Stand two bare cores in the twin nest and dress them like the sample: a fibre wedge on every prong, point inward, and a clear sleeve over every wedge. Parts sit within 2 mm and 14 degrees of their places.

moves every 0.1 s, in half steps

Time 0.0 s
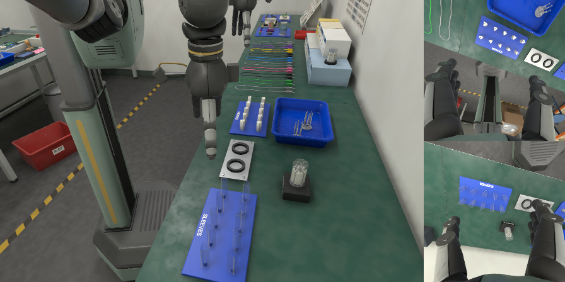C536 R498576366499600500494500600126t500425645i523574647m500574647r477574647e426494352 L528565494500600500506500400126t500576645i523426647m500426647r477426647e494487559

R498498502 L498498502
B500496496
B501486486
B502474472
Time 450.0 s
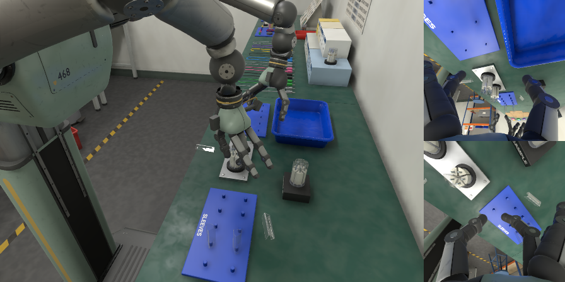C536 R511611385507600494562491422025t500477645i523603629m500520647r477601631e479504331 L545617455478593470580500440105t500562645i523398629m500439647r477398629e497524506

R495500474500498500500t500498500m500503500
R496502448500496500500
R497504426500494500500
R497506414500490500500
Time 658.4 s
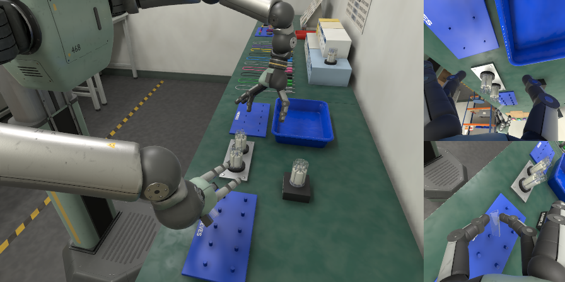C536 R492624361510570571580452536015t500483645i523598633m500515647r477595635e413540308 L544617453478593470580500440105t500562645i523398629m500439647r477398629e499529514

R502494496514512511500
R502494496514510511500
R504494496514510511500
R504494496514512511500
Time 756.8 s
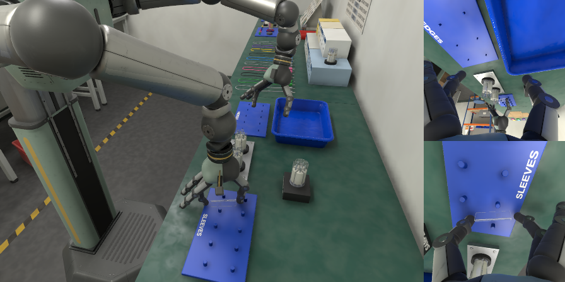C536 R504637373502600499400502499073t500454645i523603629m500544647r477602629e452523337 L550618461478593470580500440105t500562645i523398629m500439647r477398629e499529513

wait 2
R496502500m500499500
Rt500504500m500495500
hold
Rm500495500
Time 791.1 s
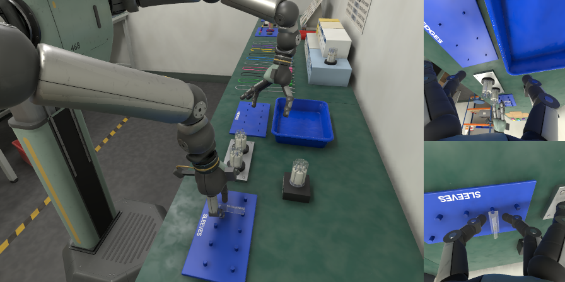C536 R505635366522597507524488596028t500476645i523602629m500522647r477602629e438526322 L550618461478593470580500440105t500562645i523398629m500439647r477398629e499528513

R500504502
R500502500
hold
R498498500
hold
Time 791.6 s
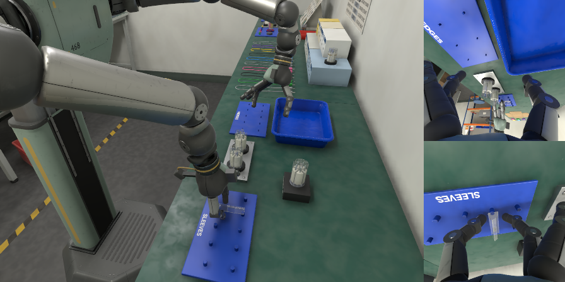C536 R505636366522597507524488596028t500476645i523602629m500522647r477602629e438526323 L550618461478593470580500440105t500562645i523398629m500439647r477398629e499528513

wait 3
Rt500504500m500496500
Rt500506500m500494500
hold
Rt500506500m500494500
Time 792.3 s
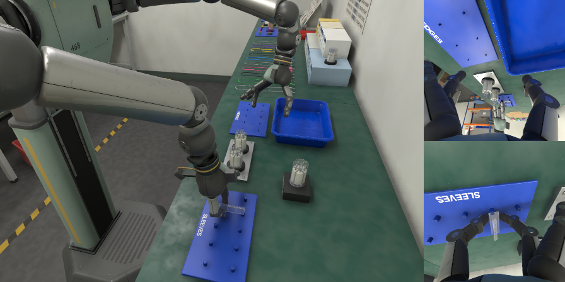C536 R505636366522597507524488596018t500481645i523602629m500517647r477602629e438526323 L550618461478593470580500440105t500562645i523398629m500439647r477398629e499528513

Rt500505500m500494500
Rt500503500m500494500
Rt500503499i500499501m500494498r500499501
Rt500503498i500496504r500496504
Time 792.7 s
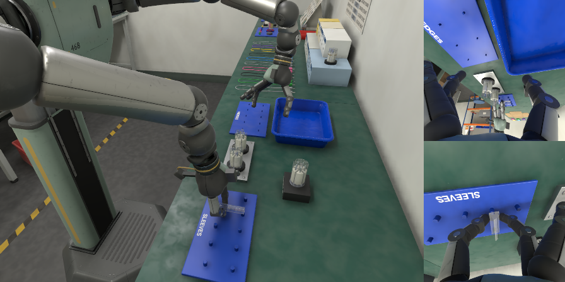C536 R505636366522597507524488596014t500483645i523602629m500515648r477602630e438526323 L550618461478593470580500440105t500562645i523398629m500439647r477398629e499528513

Ri500494505r500495505
Ri500494505m500495497r500494505
Rr500497503
Ri500495503
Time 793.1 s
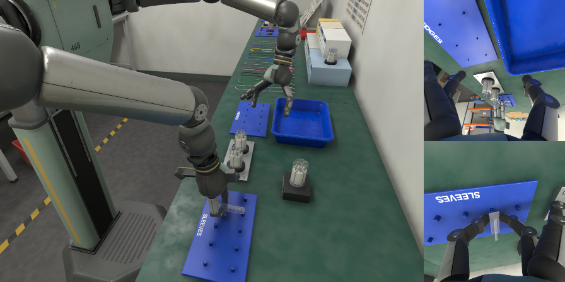C536 R505636366522597507524488596014t500483645i523596635m500515647r477597634e438526323 L550618461478593470580500440105t500562645i523398629m500439647r477398629e499528513

Ri500496503r500499501
Ri500496503
hold
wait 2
R498494500
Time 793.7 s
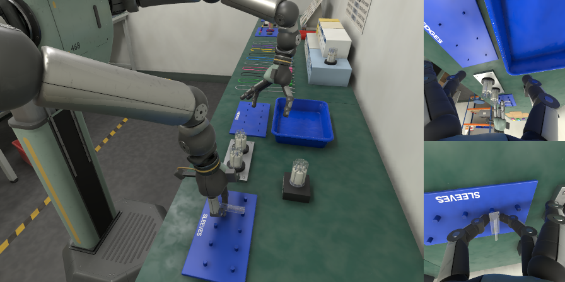C536 R505636366522597507524488596014t500483645i523591638m500515647r477595635e438526323 L550618461478593470580500440105t500562645i523398629m500439647r477398629e499528513

R498492500
R498490502
R498490502500502500500
R498490502502504502500
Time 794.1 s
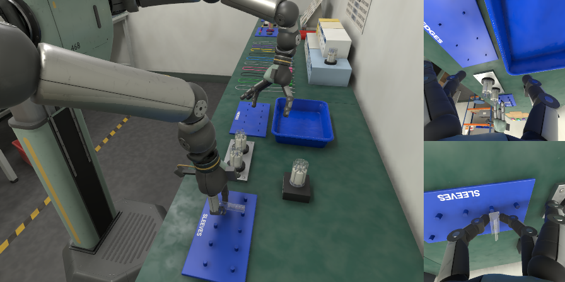C536 R505634366522597507524488596014t500483645i523591638m500515647r477595635e438525322 L550618461478593470580500440105t500562645i523398629m500439647r477398629e499528513

R496490506508506508500
R496492510512508512500
R496494510514510511500
R494492512514510511500
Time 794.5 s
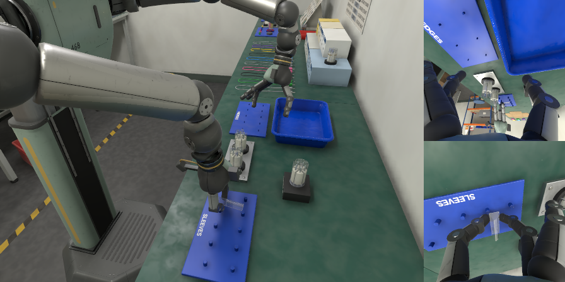C536 R504633368515598515532481593014t500483645i523591638m500515647r477595635e438526322 L550618461478593470580500440105t500562645i523398629m500439647r477398629e499528513

R496490510514512513500
R496488508516512513500
R498488508516512511500
R496488508514510511500
